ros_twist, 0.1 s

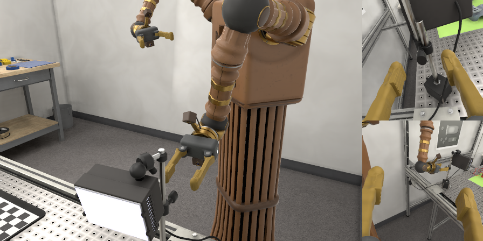R 383 -75 433, -17 98 -10, 97 15 -19, 100. L 446 490 200, 64 72 -26, 75 -66 -1, 52. Camera 588 1016 543, -24 -90 -36, -96 26 0

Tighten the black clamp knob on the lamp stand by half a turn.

right_twist: {linear: {x: 0.000, y: 0.000, z: 0.000}, angular: {x: 0.00, y: 0.00, z: 0.00}}
right_gripper: {position: 0.100}
left_twist: {linear: {x: 0.001, y: 0.000, z: -0.006}, angular: {x: 0.00, y: 0.00, z: 0.00}}
left_gripper: {position: 0.052}
